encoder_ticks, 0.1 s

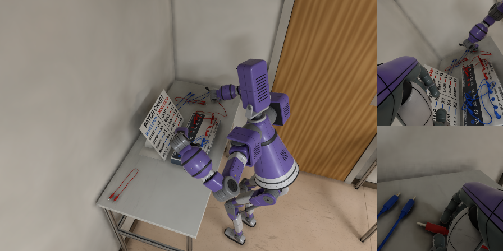R joints 94 44 -93 66 39 -82 154, 610 -441 0, 44 -15 -89, -33 -95 0, 10, tips 18 29 106, 18 65 108, 6 43 75, -10 40 66. L joints 100 111 -39 105 146 -86 -40, 290 380 419, 16 -21 -96, -58 77 -26, 10, tips 17 -29 106, 18 -65 107, 6 -43 74, -10 -40 66. Torso joints 441. Base. Camera -303 1116 1466, 43 -57 -70, -80 -60 -1
3118,2547,992,2795,2487,1116,3801,10,18,29,106,18,65,108,6,43,75,-10,40,66,3180,3314,1610,3245,3705,1073,1588,10,17,-29,106,18,-65,107,6,-43,74,-10,-40,66,441,0,0,2048

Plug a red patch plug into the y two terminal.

3115,2546,992,2791,2486,1118,3801,6,18,33,106,18,61,108,6,43,74,-10,40,66,3180,3314,1610,3245,3705,1073,1588,11,17,-29,107,17,-65,107,6,-43,74,-10,-40,66,441,0,0,2048
